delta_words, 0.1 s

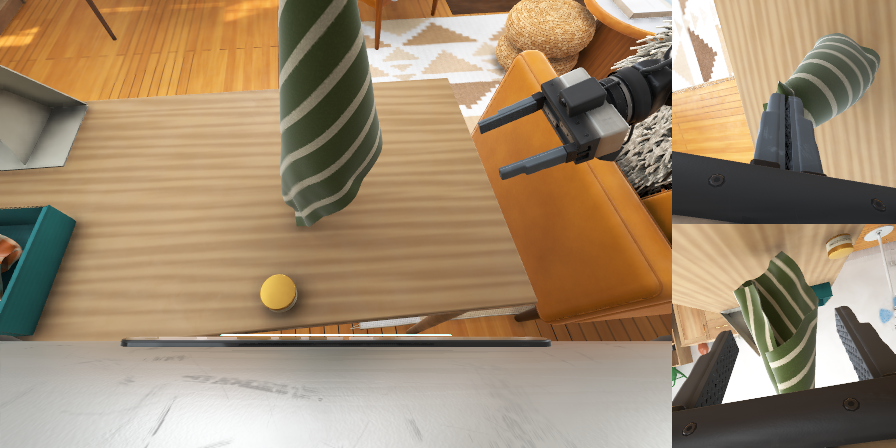R 232 324 289, -86 50 -9, 9 -2 -100, 77. L -9 64 289, 29 89 34, -35 43 -83, 2. Base. Head 0 63. Camera 521, 0 89 45, 100 0 0

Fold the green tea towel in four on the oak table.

R left 5 up 2 ccw 1 tipleft 2 open 4 L up 3 near 1 tipaway 3 cw 7 tipleft 2 close 2 B500500500 E501500
